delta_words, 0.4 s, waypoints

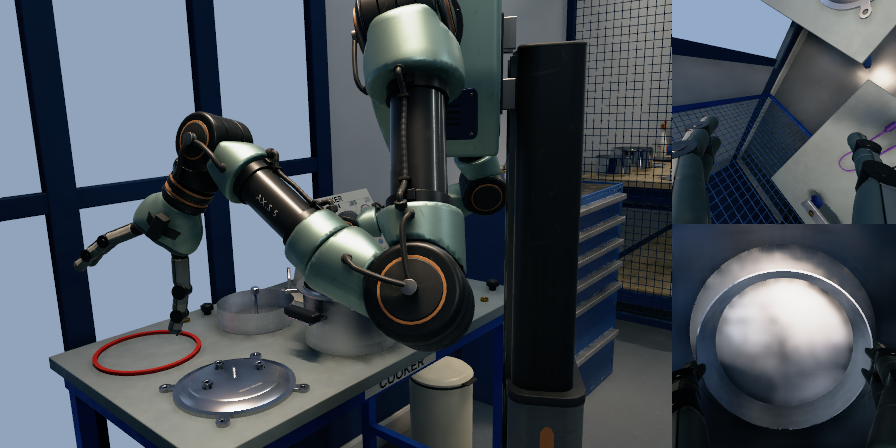R 13 520 1332, 0 100 0, -97 0 -25, 126, tips 0 -86 138, 12 85 139, -12 85 140. L -281 236 756, -57 81 13, 79 58 -19, 126, tips 0 75 145, 12 -74 147, -12 -74 147. Base. Camera 556, -1 20 98, 100 4 0

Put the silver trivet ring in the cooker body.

R right 1 down 2 tipaway 0t500524510i500483507m500483507 L right 0 B500500500
